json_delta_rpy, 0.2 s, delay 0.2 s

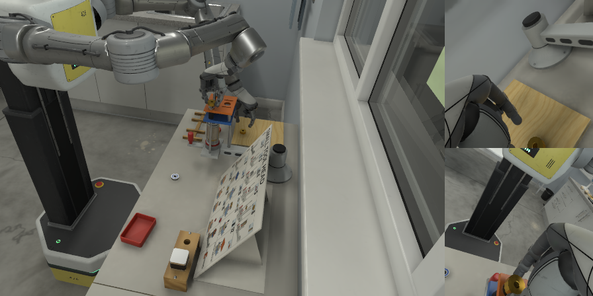R 596 -47 294, 0 0 -100, -94 34 0, 11, tips 15 31 134, 17 68 136, 7 48 68, -11 47 60. L 691 202 71, 0 0 -100, -94 34 0, 28, tips 14 -20 134, 17 -81 135, 7 -47 80, -11 -44 71. Base. Camera 779 -954 816, -12 78 -61, 98 19 5

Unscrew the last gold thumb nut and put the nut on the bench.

{"right": {"position": {"x": 0.4, "y": 0.2, "z": 2.3}, "grip": 0.00}}
